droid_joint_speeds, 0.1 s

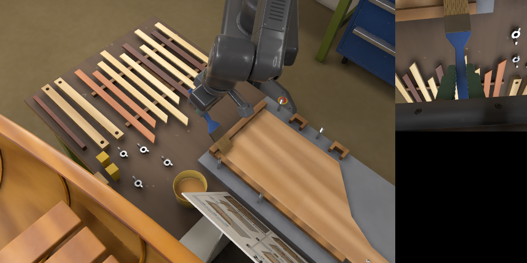R joints 3 37 84 -13 68 -52, 534 -137 133, -14 -19 -97, 81 -59 0, 15. Torso joints 447. Base. Camera 1040 -97 846, -52 -6 -85, -14 99 2

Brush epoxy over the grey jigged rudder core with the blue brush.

[0.01, -0.04, -0.02, 0.00, 0.06, -0.02, 1.00, 0.000, 0.000, 0.000, 0.00]
